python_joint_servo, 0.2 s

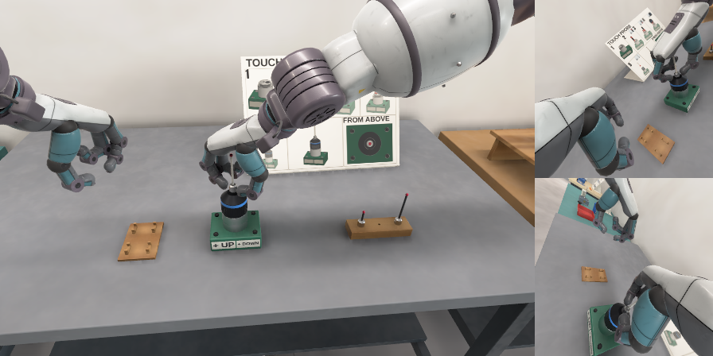R joints 126 26 -119 102 -123 41 -113, 757 53 967, 4 1 -100, 86 50 4, 9, tips 24 37 133, 26 80 135, 9 54 92. L joints 91 49 -61 84 86 -65 -19, 839 268 1013, 0 0 -100, -68 73 0, 13, tips 24 -35 133, 26 -82 136, 9 -55 93. Torso joints 478. Camera 298 224 1343, 72 -38 -58, -46 -89 1
right.servo_j([2.207, 0.459, -2.083, 1.788, -2.148, 0.717, -1.979])
right.gripper.move(0.009)
right.move_thumb(0.024, 0.037, 0.133)
right.move_index(0.026, 0.080, 0.135)
right.move_middle(0.009, 0.054, 0.092)
left.servo_j([1.589, 0.858, -1.068, 1.460, 1.501, -1.126, -0.337])
left.gripper.move(0.013)
left.move_thumb(0.024, -0.035, 0.133)
left.move_index(0.026, -0.082, 0.136)
left.move_middle(0.009, -0.055, 0.093)
torso.move(0.478)

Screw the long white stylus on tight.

right.servo_j([2.218, 0.466, -2.097, 1.774, -2.091, 0.643, -2.086])
right.gripper.move(0.010)
right.move_thumb(0.024, 0.038, 0.133)
left.servo_j([1.591, 0.858, -1.067, 1.460, 1.501, -1.127, -0.337])
left.move_thumb(0.024, -0.034, 0.134)
left.move_middle(0.008, -0.055, 0.093)
